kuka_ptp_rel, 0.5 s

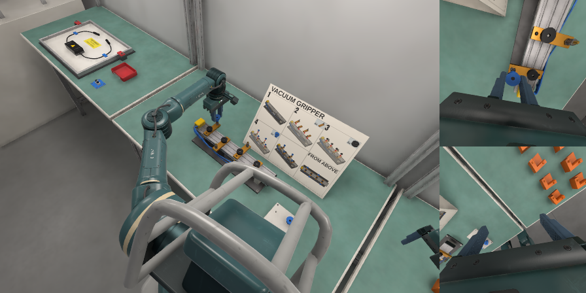R joints 118 71 -94 109 -74 108 -107, 386 -350 276, 0 0 -100, -55 -83 0, 110. L joints 92 48 -92 52 -88 90 -92, 576 443 132, 1 -1 -100, -99 11 -1, 28. Torso joints 416. Base. Camera -25 -32 923, 48 37 -80, 61 -79 0

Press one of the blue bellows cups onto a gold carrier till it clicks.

R: PTP_REL {A1 -0.05, A2 -0.25, A3 -0.04, A4 -0.18, A5 0.00, A6 -0.02, A7 0.05}
L: PTP_REL {A1 -1.42, A2 -0.29, A3 -0.05, A4 -0.69, A5 0.00, A6 -1.37, A7 -0.40}
L: GRIP(0.2)
